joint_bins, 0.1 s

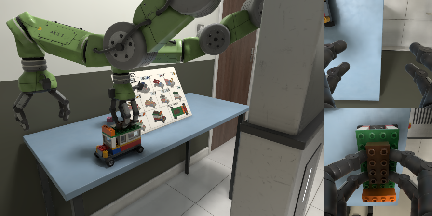R joints -48 -5 53 41 34 -109 -98, 378 124 125, 0 -1 -100, -100 -1 0, 25, tips 18 -20 146, 18 21 146, -18 21 146, -18 -20 146. L joints 26 -17 56 64 47 -129 -70, 435 369 185, 1 0 -100, 1 100 0, 90, tips 18 53 146, 18 -53 147, -18 -53 147, -18 53 146. Torso joints 833. Base. Camera -232 518 413, 69 -66 -31, -69 -72 0

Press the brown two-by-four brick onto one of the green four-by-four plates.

128 128 128 128 128 128 128 21 128 128 128 128 128 128 128 128 128 128 128 128 128 128 128 128 128 128 128 182 128 128 128 128 128 128 128 128 128 128 128 128 128 128 128 128
